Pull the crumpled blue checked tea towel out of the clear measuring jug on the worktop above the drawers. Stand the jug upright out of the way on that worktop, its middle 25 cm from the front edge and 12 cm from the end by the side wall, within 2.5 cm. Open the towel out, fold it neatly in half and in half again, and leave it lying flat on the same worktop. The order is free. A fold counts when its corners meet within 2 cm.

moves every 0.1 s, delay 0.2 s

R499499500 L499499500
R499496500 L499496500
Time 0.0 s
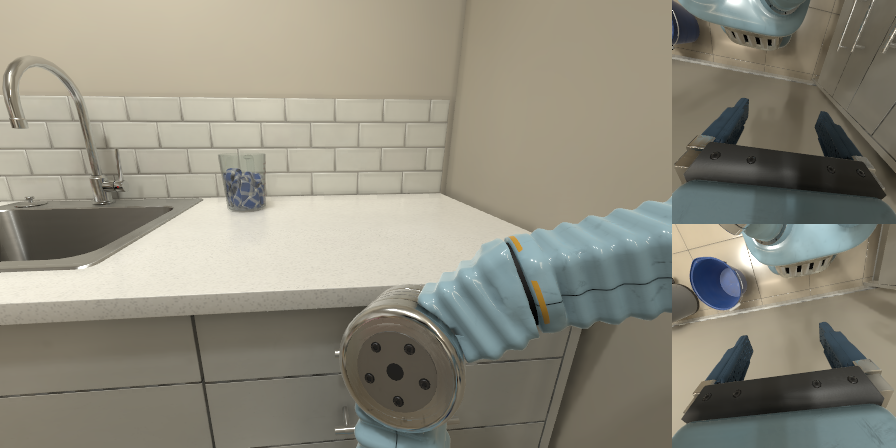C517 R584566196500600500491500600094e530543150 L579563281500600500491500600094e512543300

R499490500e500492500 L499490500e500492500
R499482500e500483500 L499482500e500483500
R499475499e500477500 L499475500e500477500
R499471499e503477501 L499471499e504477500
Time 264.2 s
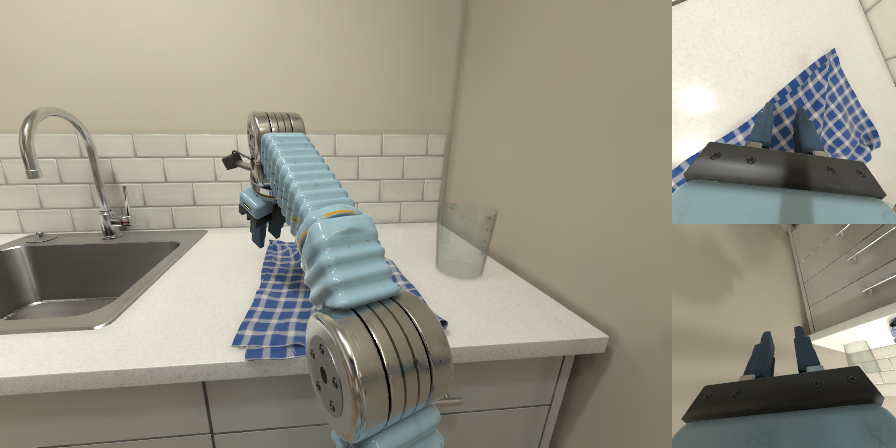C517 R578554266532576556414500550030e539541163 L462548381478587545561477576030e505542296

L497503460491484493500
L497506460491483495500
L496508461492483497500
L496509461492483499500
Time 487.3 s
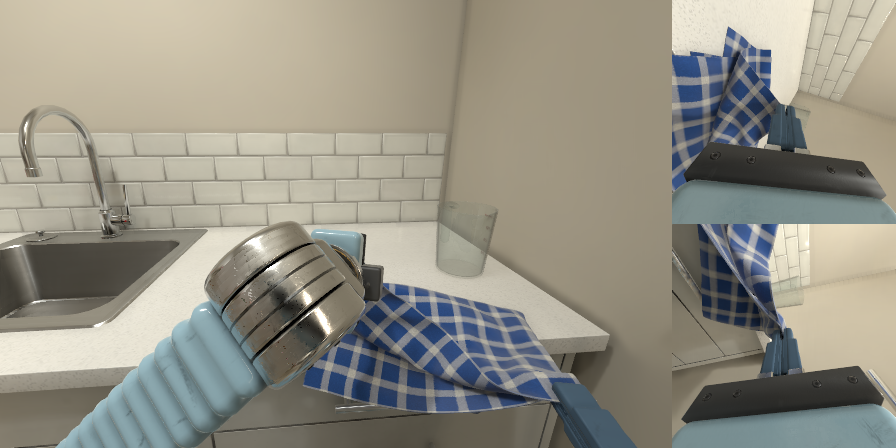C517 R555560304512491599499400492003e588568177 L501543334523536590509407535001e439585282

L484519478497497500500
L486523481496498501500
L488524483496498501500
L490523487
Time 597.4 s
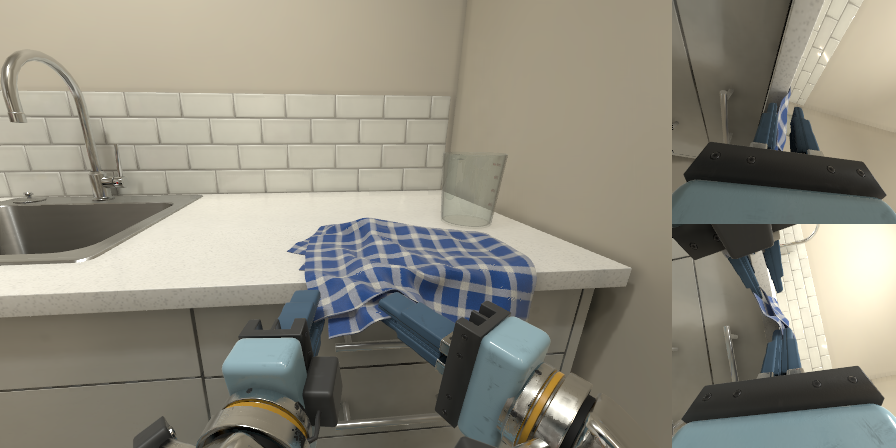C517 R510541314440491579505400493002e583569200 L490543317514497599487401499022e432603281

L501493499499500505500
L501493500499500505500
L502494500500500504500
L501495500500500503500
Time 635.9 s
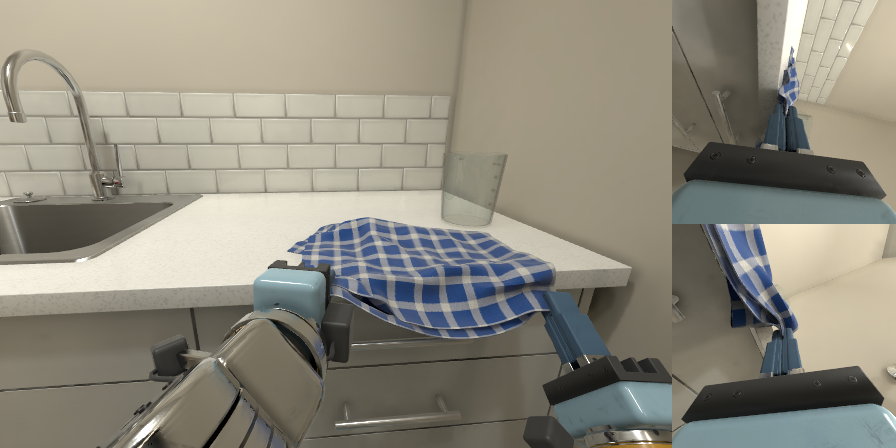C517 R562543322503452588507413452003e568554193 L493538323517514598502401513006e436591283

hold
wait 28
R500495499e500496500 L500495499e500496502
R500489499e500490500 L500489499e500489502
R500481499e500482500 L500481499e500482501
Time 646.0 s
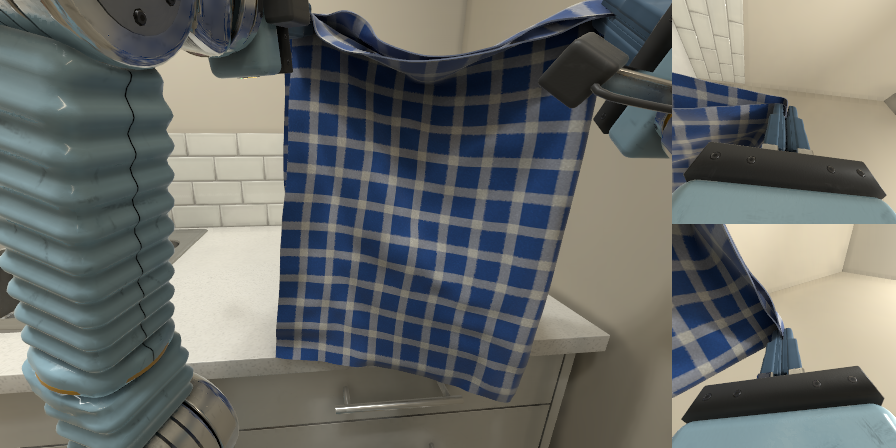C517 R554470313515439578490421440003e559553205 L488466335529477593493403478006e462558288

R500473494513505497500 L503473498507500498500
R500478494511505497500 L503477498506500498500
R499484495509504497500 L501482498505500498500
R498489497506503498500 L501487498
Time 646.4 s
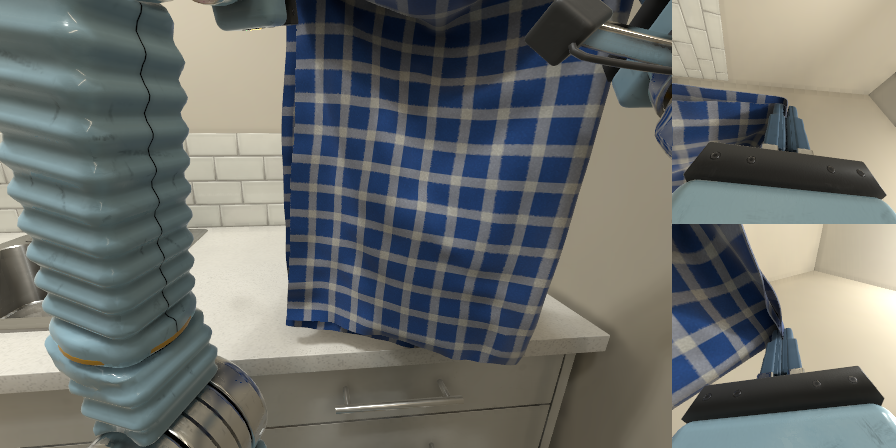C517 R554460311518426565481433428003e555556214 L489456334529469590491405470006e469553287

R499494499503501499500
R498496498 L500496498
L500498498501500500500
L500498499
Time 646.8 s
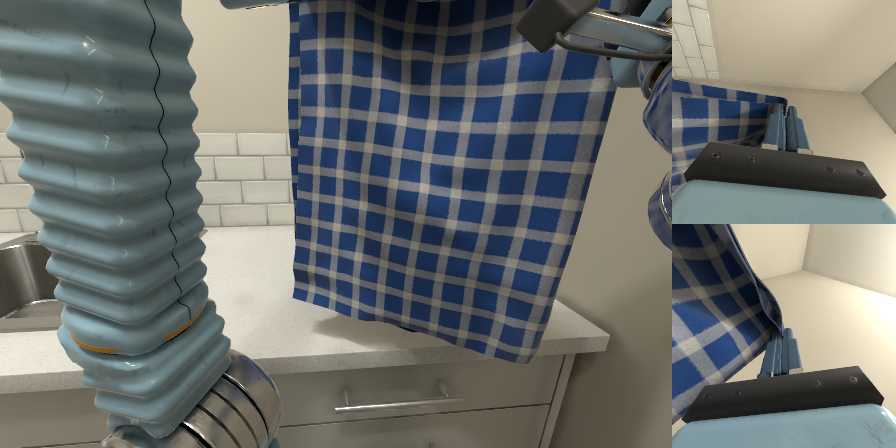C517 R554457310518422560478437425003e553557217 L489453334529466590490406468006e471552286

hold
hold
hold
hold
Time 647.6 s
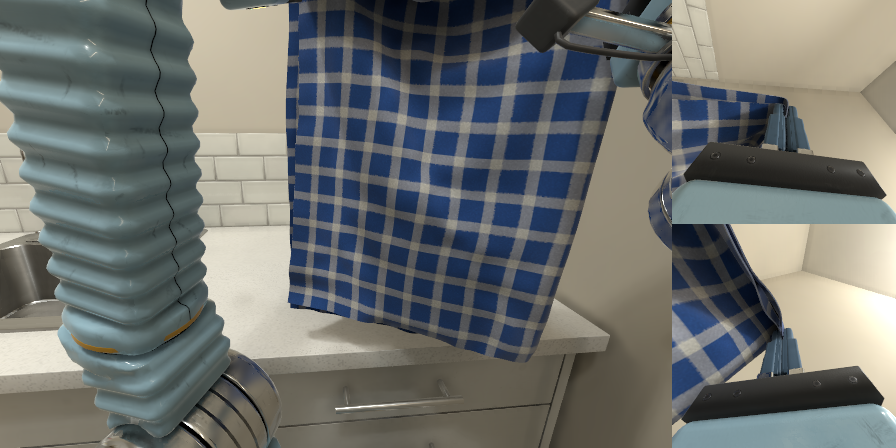C517 R554457310518422561478437425003e553557217 L489453334529466589490406468006e471552286

hold
hold
hold
hold
hold
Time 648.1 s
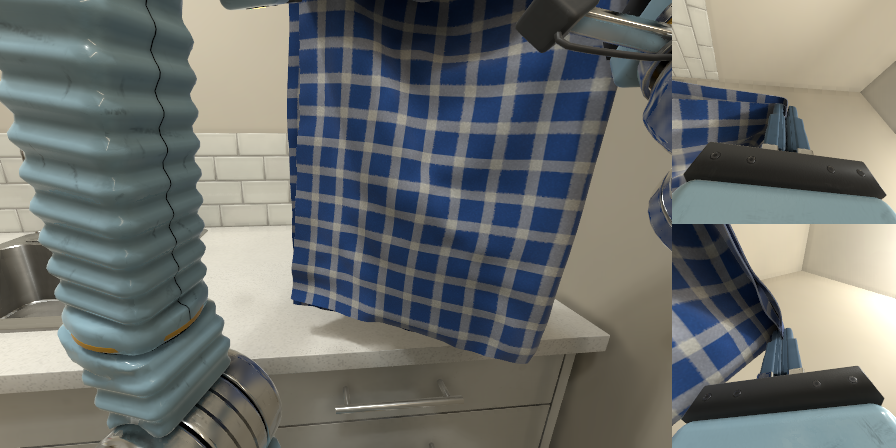C517 R554457310518422561478437426003e553557217 L489453334529466589490406468006e471552286

hold
hold
hold
hold
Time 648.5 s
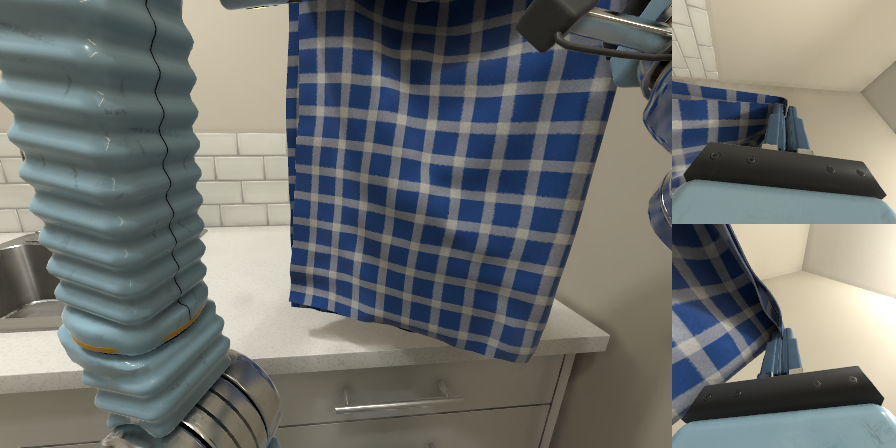C517 R554457310518422561478437426003e553557217 L489453334529466589490406468006e471552286

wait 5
R499499499 L499499500
R498499500500499500500 L499500503
R495500501500498500500 L498501507501499499500
R494500501500497500500 L498502510
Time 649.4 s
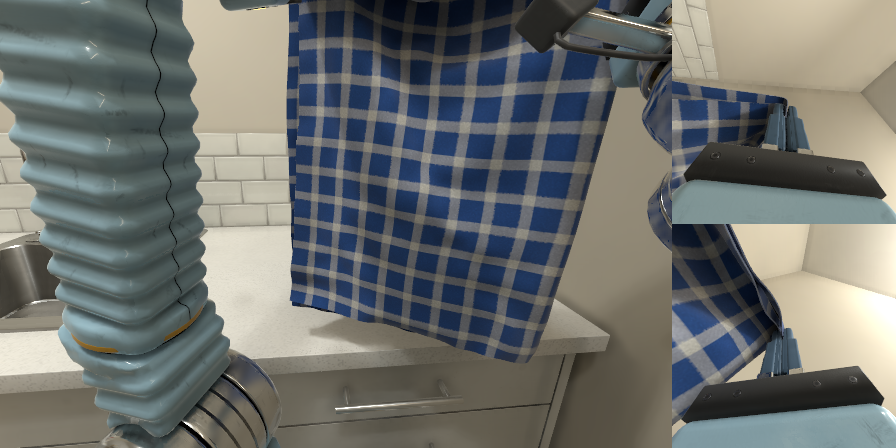C517 R554457311518422561479437425003e553557217 L489453335529466589490406468006e471552287

R492501502500497500500 L497503514501499500500e493507514
R490501503499496500500e500503505 L497504517501499500500e493508516
R488502505499495500500 L496505520502498499500
R487502505499495500500 L496506522502498499500
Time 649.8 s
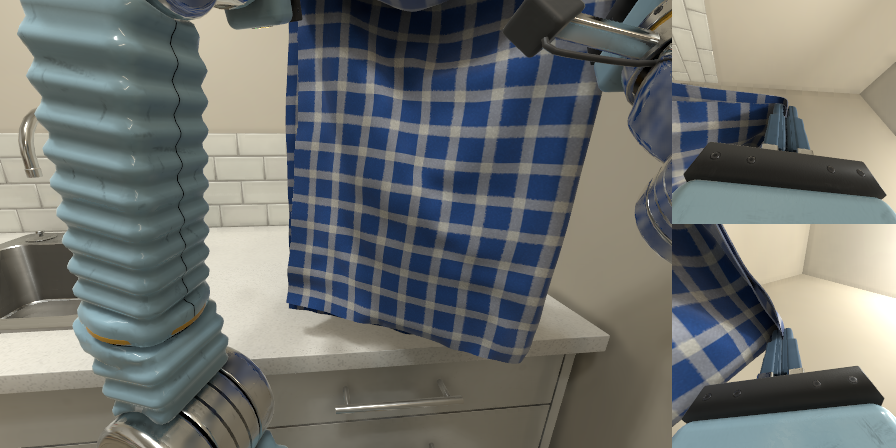C517 R551458312515423562482436425003e553557218 L488455341528465589490406466006e468555291

R488501503500495500500 L496506522502499500500
R489501503499495500500 L496505519502499500500
R491501503499496500500 L497504515
R492500502500497500500 L498503512501499500500
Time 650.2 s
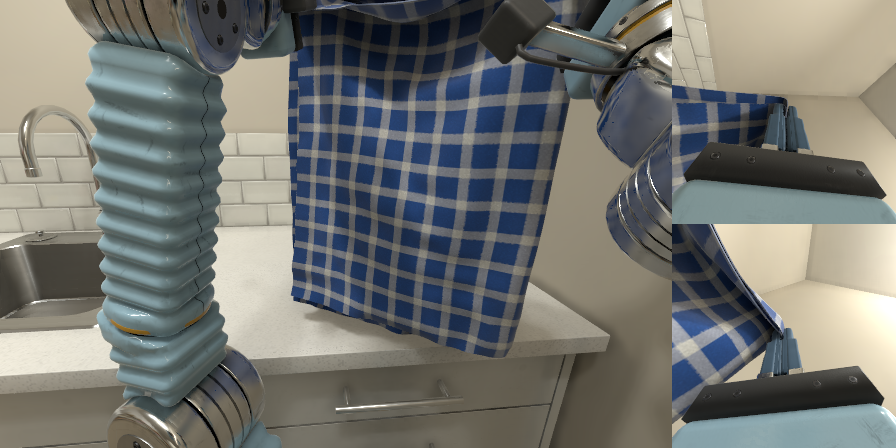C517 R546459314511424564488435425003e552558219 L487458350525462589490407463006e464559296

R494500501500498500500 L498502508501499500500
R496500500500498500500 L499501505
R498499499 L499499502
hold
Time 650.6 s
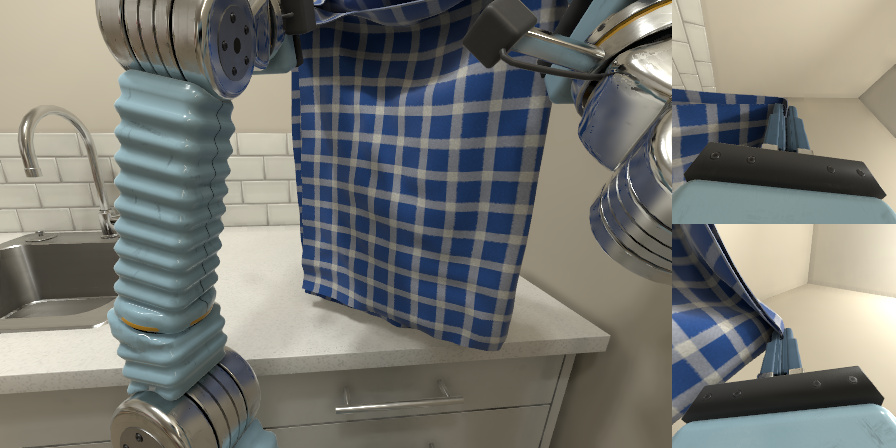C517 R543460315509424565490435425003e552558220 L486459354524461589490408462006e463561298

hold
hold
hold
hold
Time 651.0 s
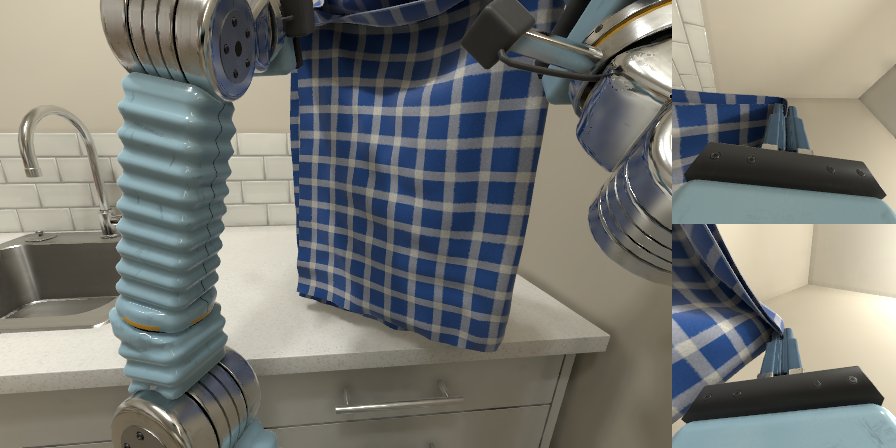C517 R543460315508424565490435425003e552559220 L486459355524461589490408462006e463561299

hold
R500498498
hold
hold
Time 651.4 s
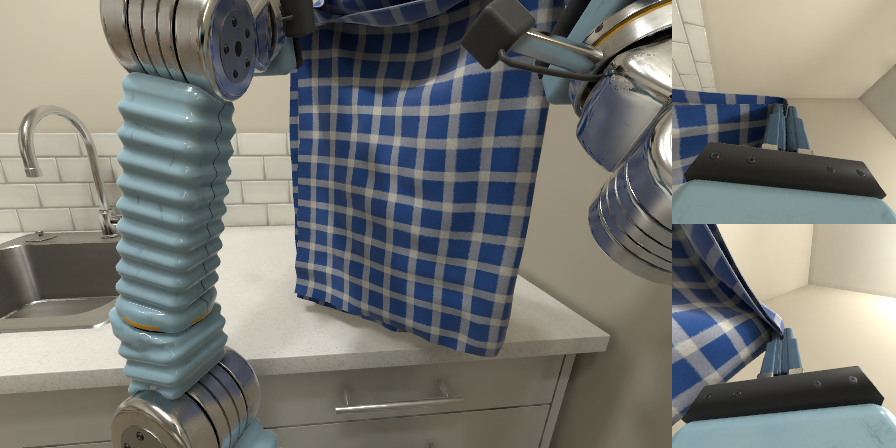C517 R543460315508424565490435425003e552559220 L486459355524461589490408462006e463561299

R500499498
hold
hold
Le498500496
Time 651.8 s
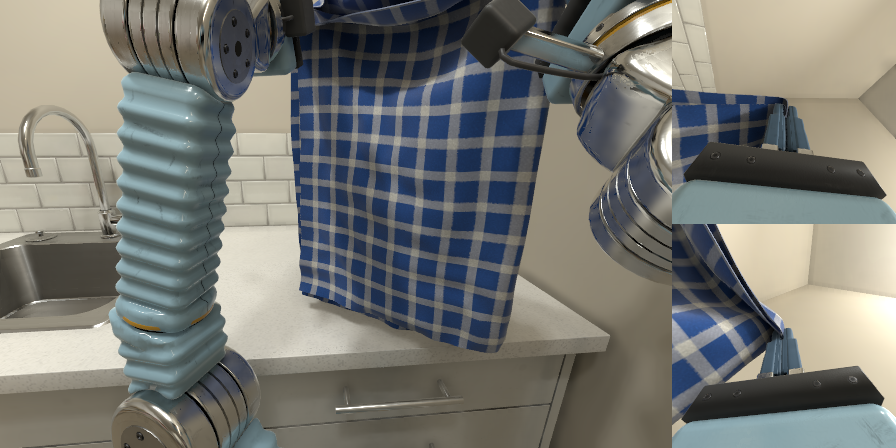C517 R543460315508424565490435425003e552558220 L486459355524461589490408462006e463561299

Le495499484
Le494497473
Le495496469
L500499498e498495470
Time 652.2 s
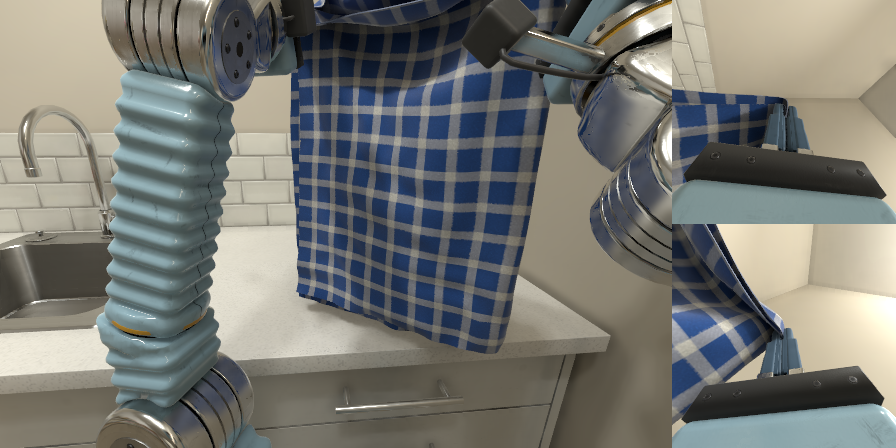C517 R543460315508424565490435425003e552558220 L486459355524461589490408462006e461560293

Le501495471
Le504494471
Le506493473
Le507493475
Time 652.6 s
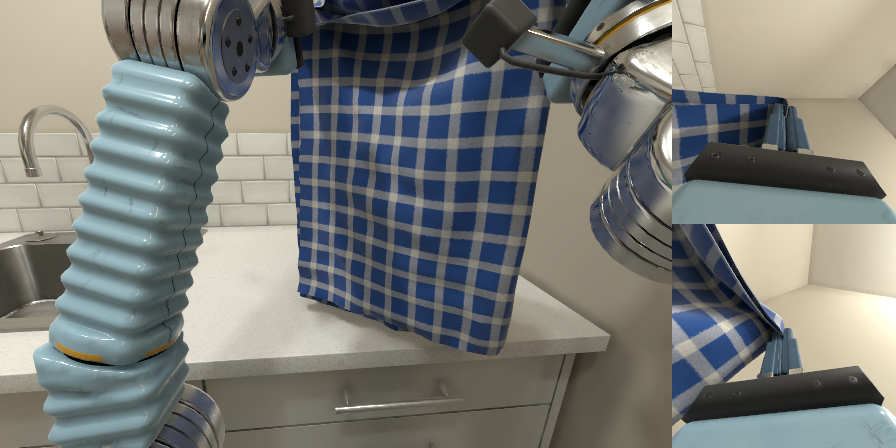C517 R543460315508424565490435425003e552558220 L486459355524461589490408462006e462558281

hold
hold
hold
hold
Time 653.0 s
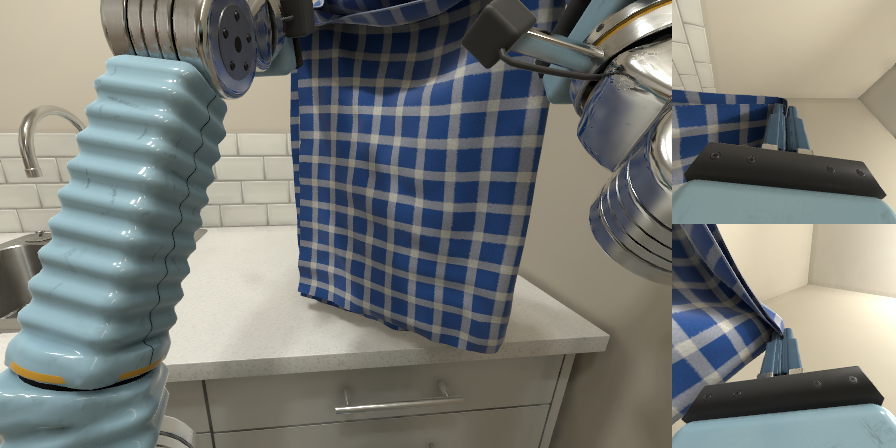C517 R543460315508424565490435425003e552559220 L486459355524461589490408462006e463556274

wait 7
R500500499 L500500499
R500503500499500501500 L500503500499501500500
R501506501498500501500 L500507501498501500500
R501510502498500500500 L501511502497502501500
R504515505497500500500 L503516505496503501500
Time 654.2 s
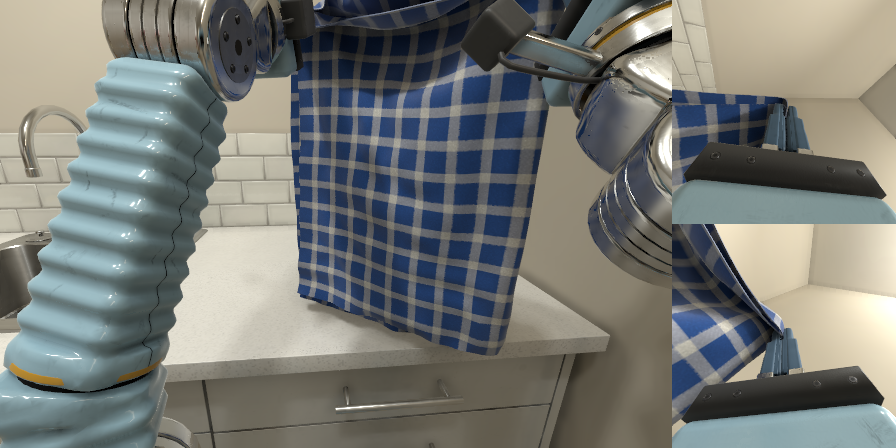C517 R543461316509425566491434426003e553558219 L486461355525462589490408463006e462557274

R506518509496500501500 L506519509494504501500
R509521513495501501500 L510522514493504502500
R511523517495501500500 L512524517493504503500
R513525519495501501500 L514526520494504503500
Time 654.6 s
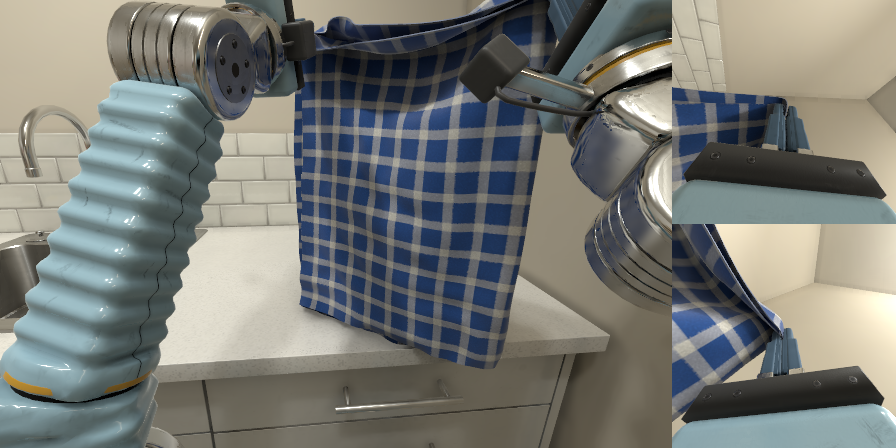C517 R545468319509428569491430429003e557560218 L488468358529468590490405470006e459559275

R513525519495501501500 L514525520494504502500
R513525519494501501500 L514525520493505502500
R514524519494501501500 L514525519493505503500
R514524519494501501500 L514525520493505503500
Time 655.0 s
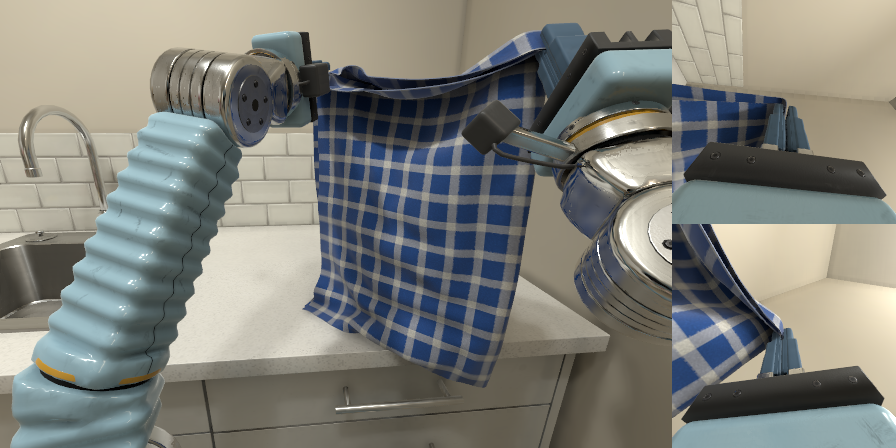C517 R550478327511433574491425434003e561563219 L493479367535477591491403479006e457562278

R514525519495501501500 L514525520493504503500
R513525519495501500500 L514525520493504503500
R512523517495501500500 L513524518493504503500
R511521516495501501500 L512520516494503503500
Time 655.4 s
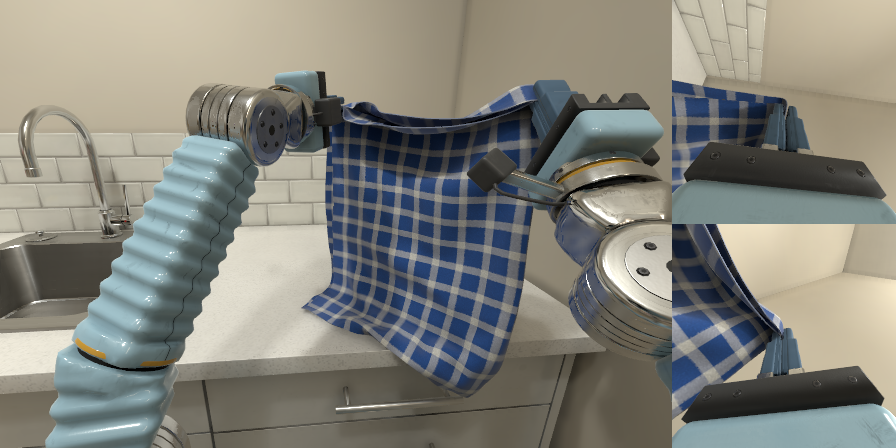C517 R556489335513439578491420440003e563566222 L499489375542487590494401489006e456563283

R509517513496501501500 L510517513495503503500
R506512509497501501500 L507512510496502502500
R504508505 L504508506497501501500
R502503502
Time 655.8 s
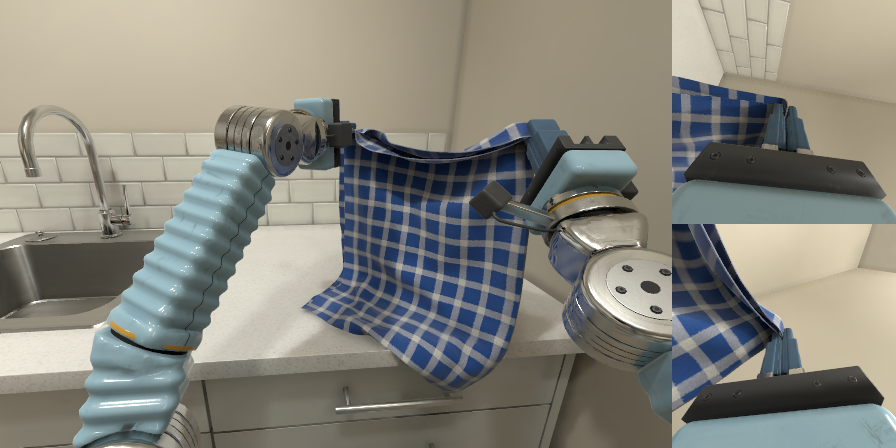C517 R560497341515444582491417445003e563568224 L504498382546496589498400497006e455564287

hold
hold
hold
hold
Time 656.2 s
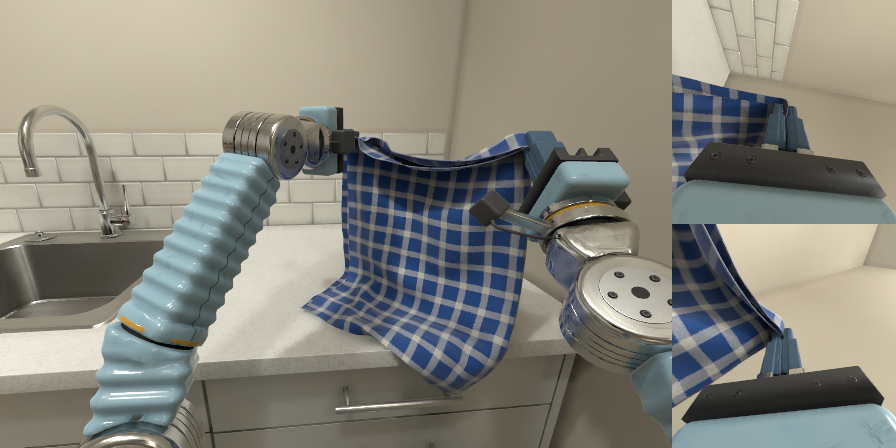C517 R561499342515445582491416446003e563568224 L505500383547498588499400499006e456564287

hold
hold
hold
hold
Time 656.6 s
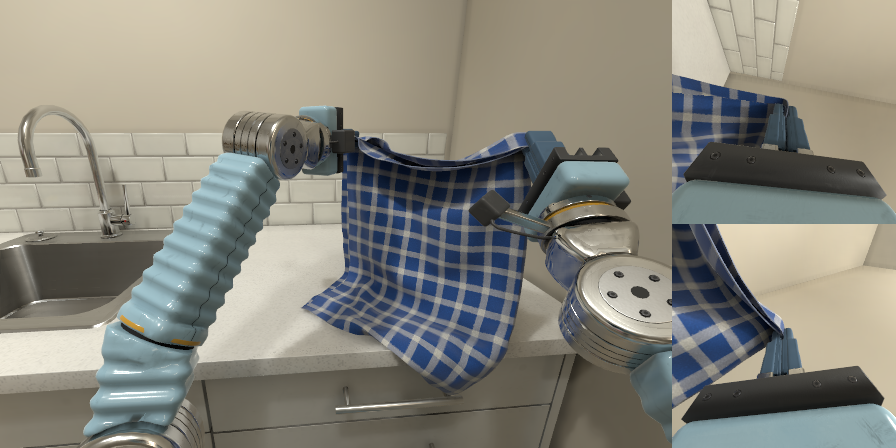C517 R561499342515445582491416446003e563568224 L505500383547498588499400499006e456564287

hold
hold
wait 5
R498496496 L498495497501500500500
R497492494501500500500 L496492494502500500500
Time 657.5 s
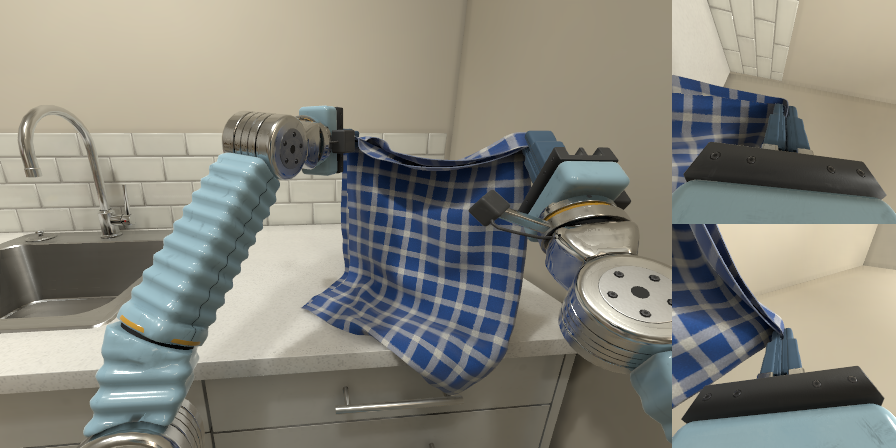C517 R561499342515445582491416446003e563568224 L505500383547498588499400499006e456564287

R494486489502500499500 L494486489503499499500
R492481486504499499500 L491481485504498498500
R490475481505499499500 L488474480506497497500
R488470478506499499500 L486470477507496496500
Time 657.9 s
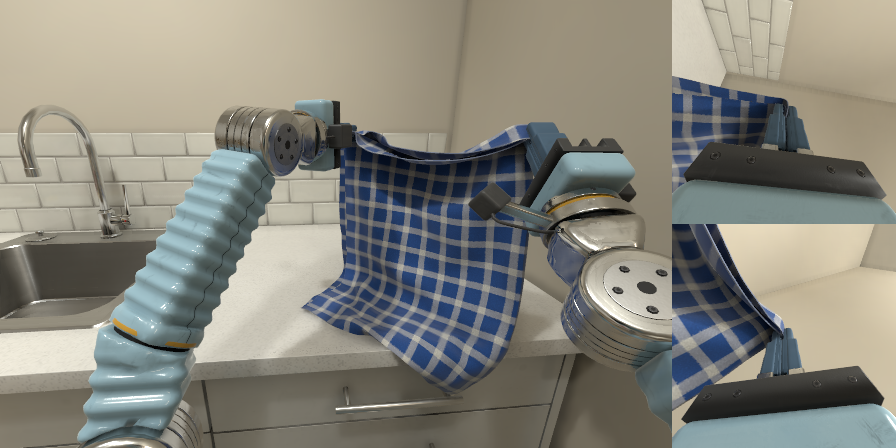C517 R559494339514443581490418444003e563567223 L503495379545494589497400495006e456563285

R485467476507499499500 L485466474508496496500
R486467475507499499500e495495497 L484466473508496496500
R487468475507499499500 L484467472508496497500
R489470476506499499500 L486469472507496497500
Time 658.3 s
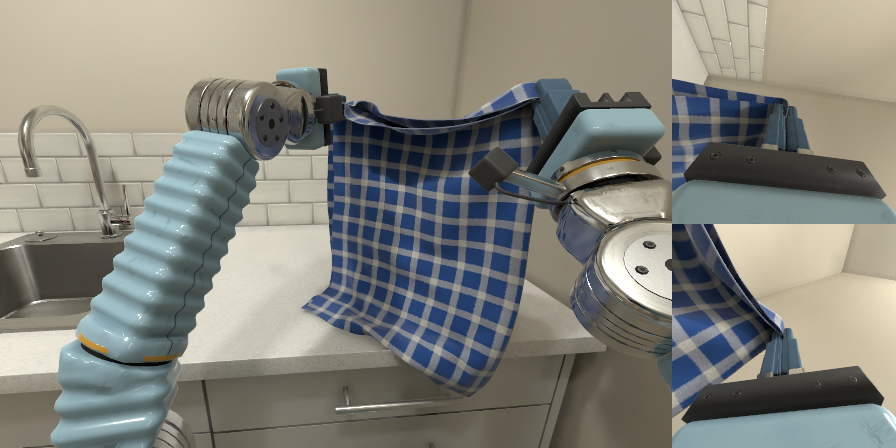C517 R553482330512436576490423437003e561564220 L497483370540483590493401485006e457562281

R491472477506499499500 L488471472506496497500
R492474478506500499500 L489473472506496497500
R495476479505500499500 L490475472506496498500
R496478479505500499500 L491477472505496499500
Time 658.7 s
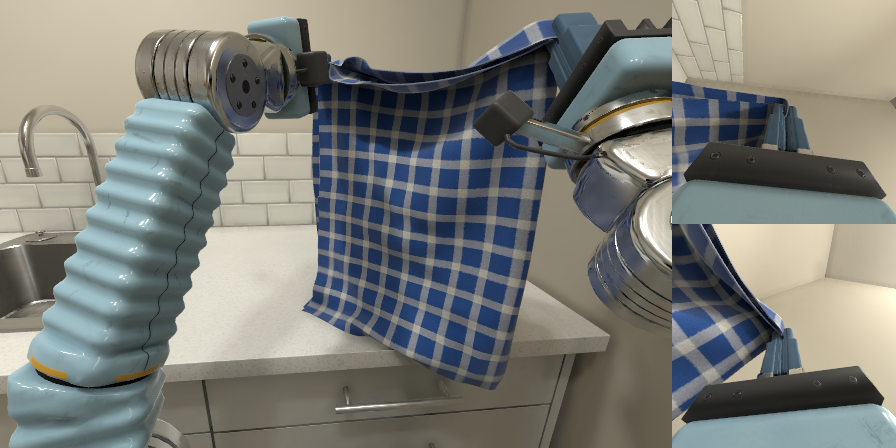C517 R550471322511430571490429431003e559561218 L491471359534474590490403476006e459559275

R497479480505501499500 L492478472505496499500
R497481482505501500500 L493479473504496499500
R497483484504501500500 L493482477504497498500
R498486486503500500500 L495486482503498499500
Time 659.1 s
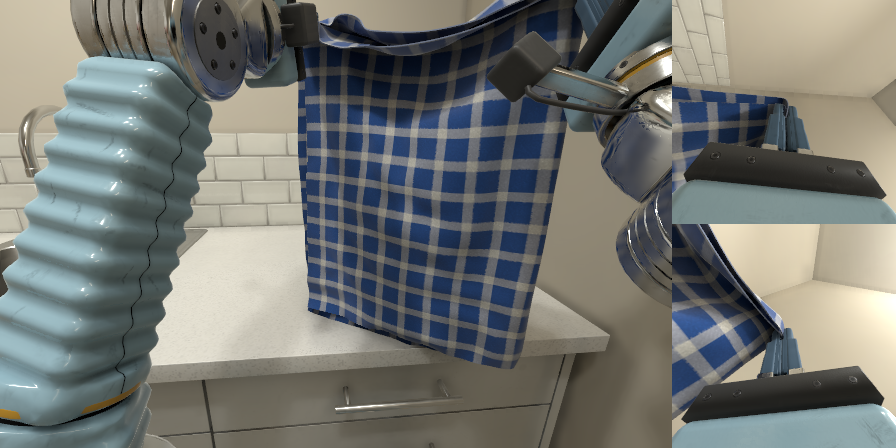C517 R548463314511426566488433426003e557559216 L488463348528468590490405469006e462557270

R499489490502500499500 L496490487503498499500
R499493493 L498492491
R499496496501500500500 L499495494
hold
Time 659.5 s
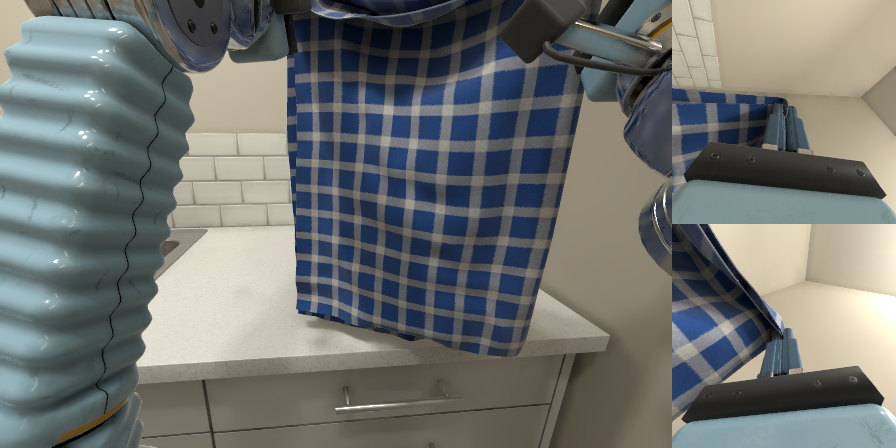C517 R548459310510424564488435425003e556557215 L486459343526464590490407466006e464556268

hold
hold
L500498499
hold
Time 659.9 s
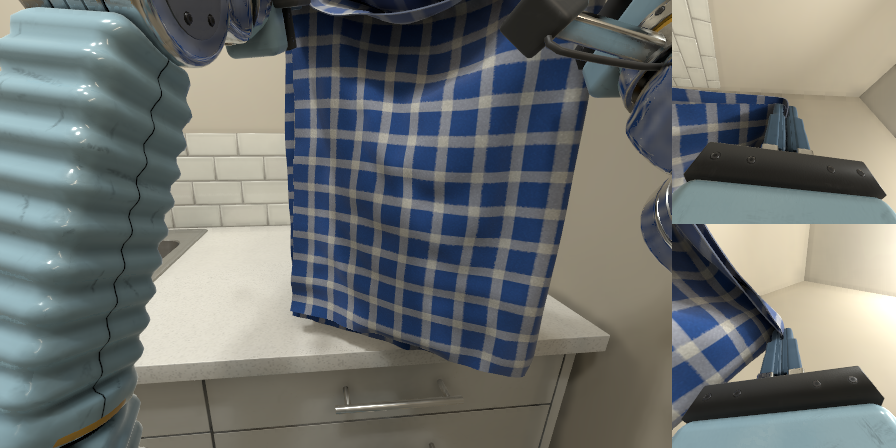C517 R547459310510423563488436424003e556557215 L486459342526464590490407466006e464556268

hold
hold
hold
hold
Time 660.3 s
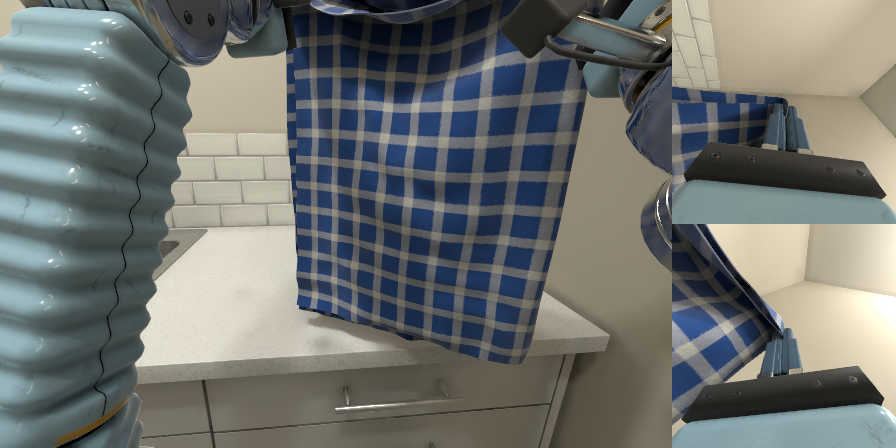C517 R547459310510423563488436424003e556557215 L486459342526464590490407466006e464556268

hold
hold
hold
hold
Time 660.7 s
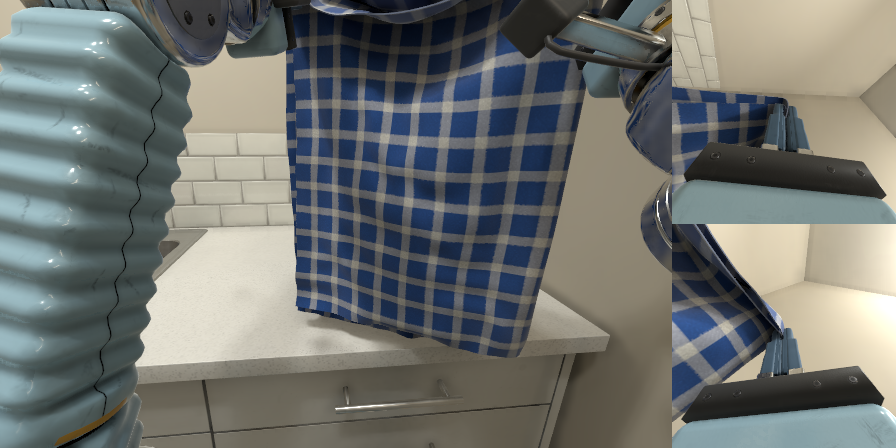C517 R547459310510423563488436424003e556557215 L486459342526464590490407466006e464556268

hold
hold
hold
hold
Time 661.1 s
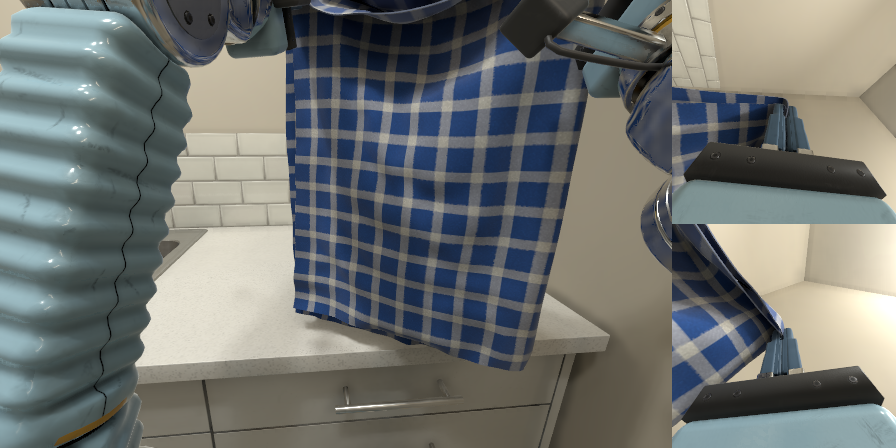C517 R547459310510423563488436424003e556557215 L486459342526464590490407466006e464556268

hold
hold
hold
hold
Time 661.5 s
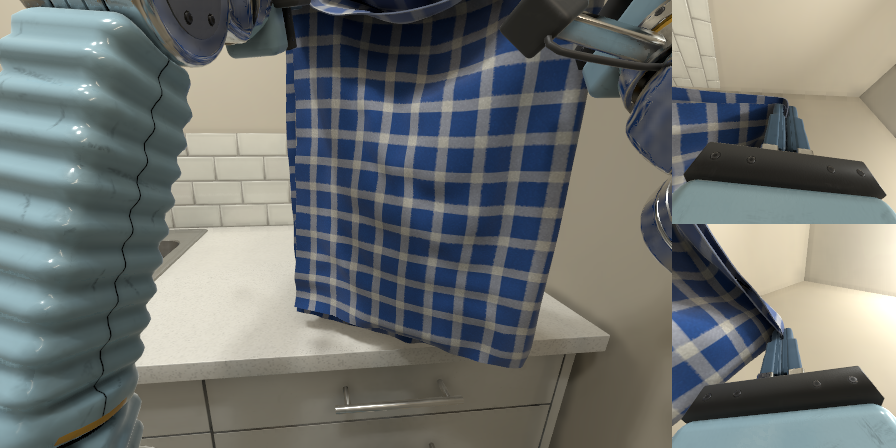C517 R547459310510423563488436424003e556557215 L486459342526464590490407466006e464556268

hold
hold
hold
R501498497 L500499496
R502499494 L501499493
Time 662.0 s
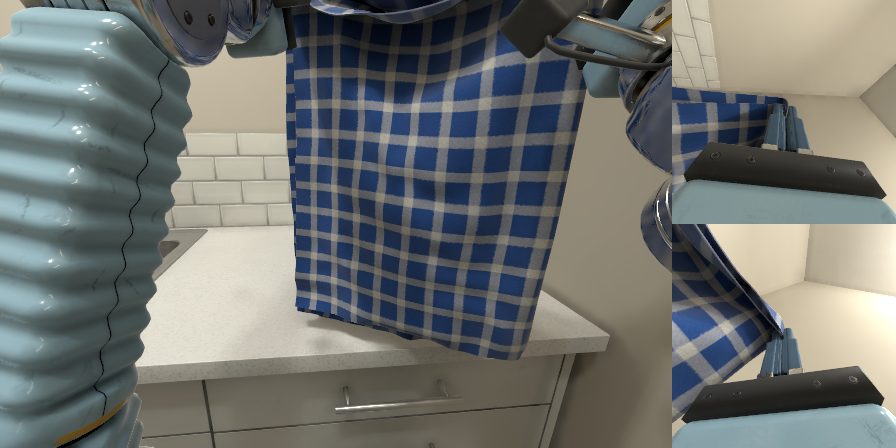C517 R547459310510423563488436424003e556557215 L486459342526464590490407466006e464556268

R504499491 L502498488
R505499488 L503498485
R505499486 L503499482499500500500
R505500485 L503499480
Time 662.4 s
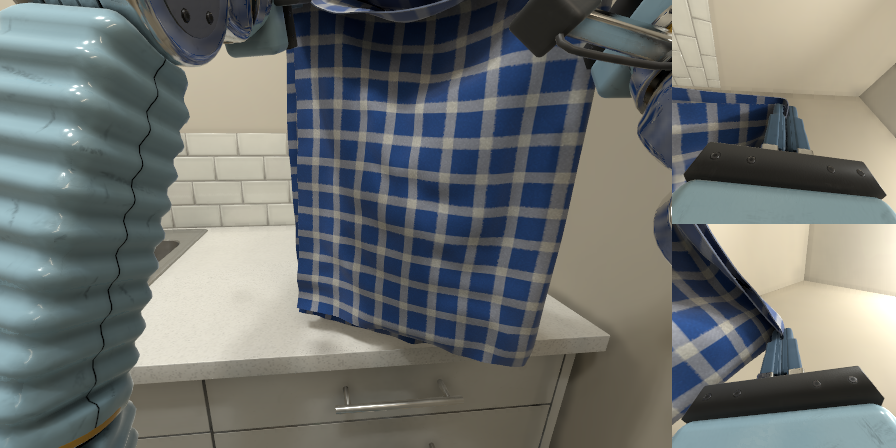C517 R549459308511423563488436424003e559557212 L487459340526464590490407466006e464556266

R506501487 L503499481499500501500
R504502489 L502500486
R502502492499500500500 L501500491
R501503495 L501501494
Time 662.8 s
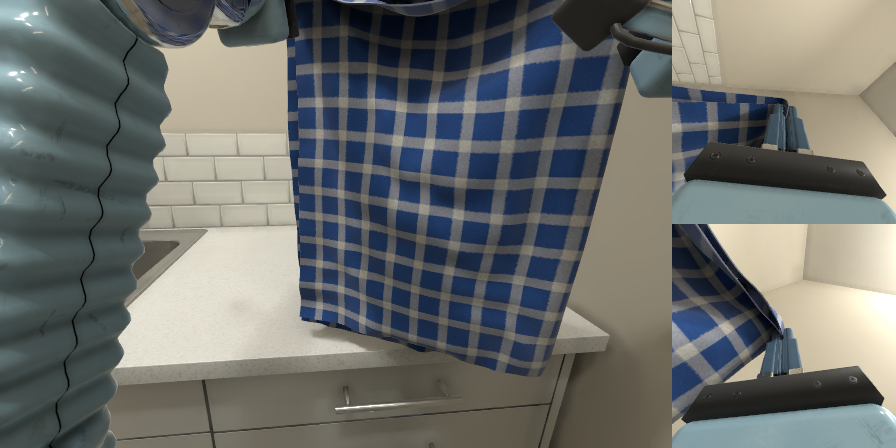C517 R551460303511423563488436424003e563556207 L488459333526466590491406467006e464556262

R501506498498501500500 L500502497
R501509500 L500504499499500500500
R499511500498500500500 L500506501498500500500
R500513502497500501500 L501508503
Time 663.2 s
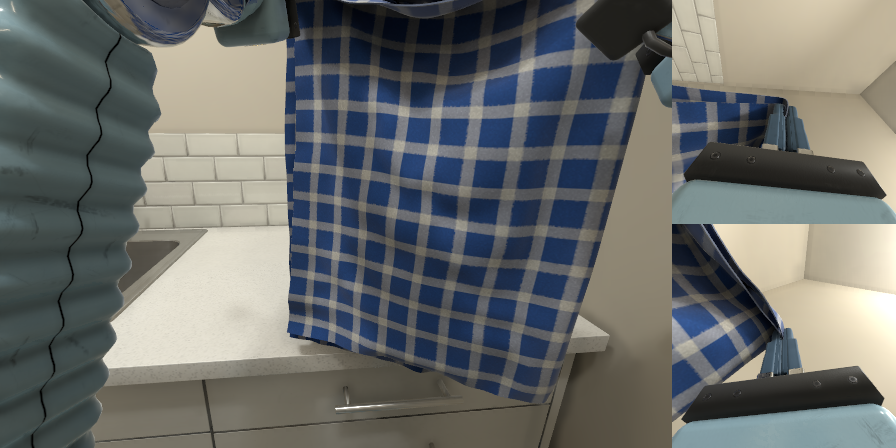C517 R551463302511425565488434426003e565556204 L488460331526466590491406467006e463558261

R500514504497500501500 L501509506498501501500
R500513507497500500500 L501510509498501501500
R500511511497499500500 L502510514498501501500
R500508513 L503510518498501500500
